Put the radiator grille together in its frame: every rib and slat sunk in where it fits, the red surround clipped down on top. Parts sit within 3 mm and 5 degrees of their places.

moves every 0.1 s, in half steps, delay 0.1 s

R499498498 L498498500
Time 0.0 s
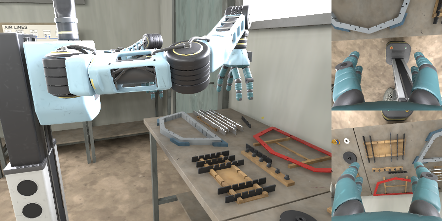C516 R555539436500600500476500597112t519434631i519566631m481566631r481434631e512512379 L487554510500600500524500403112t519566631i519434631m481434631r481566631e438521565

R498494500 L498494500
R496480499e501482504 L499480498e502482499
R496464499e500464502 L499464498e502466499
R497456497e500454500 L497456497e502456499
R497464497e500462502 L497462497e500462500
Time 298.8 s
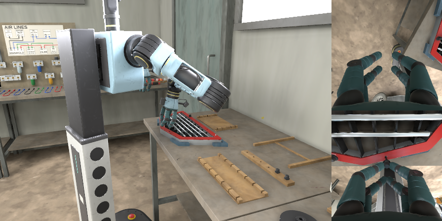C516 R500596519475597492531500405006t519489630i519512631m481504631r481494631e543546454 L465573623500600500561500421020t519518631i519482631m481482631r481518631e389511619

R501500496
hold
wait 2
R500506502498500500500
R501510504494500499500
R499512504
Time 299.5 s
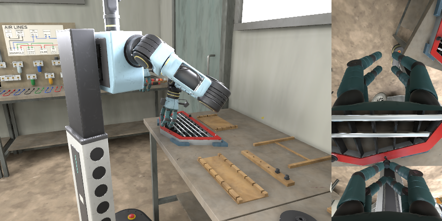C516 R500596519475597492531500405006t519489630i519512631m481504631r481494631e543546454 L465573623500600500561500421020t519518631i519482631m481482631r481518631e389511619

R496510499
R495510497
R495508497
R497508497
hold
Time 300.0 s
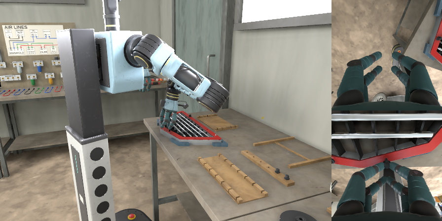C516 R499598520476597489531497405006t518489630i519512631m481504631r481494631e542548455 L465573623500600500561500421020t519518631i519482631m481482631r481518631e389511619

hold
R500500498
R500494498
R500488498
R500484498
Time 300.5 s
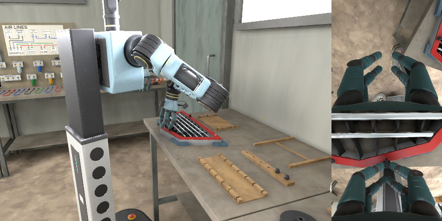C516 R499598520476597489531497405006t518489630i519512631m481504631r481494631e542548456 L465573623500600500561500421020t519518631i519482631m481482631r481518631e389511619

Ri500481491
hold
hold
hold
R500502498496500499500
R500504500494500499500
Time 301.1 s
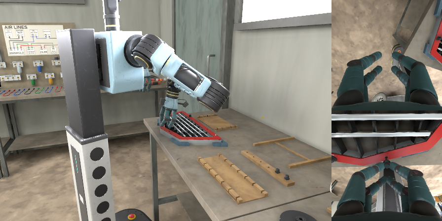C516 R499596520476596489531497405006t518489630i519512631m481504631r481494631e542547456 L465573623500600500561500421020t519518631i519482631m481482631r481518631e389511619

R502506500493500496500
R501506502495500497500
R500506500
R497508497498500500500
R495510495
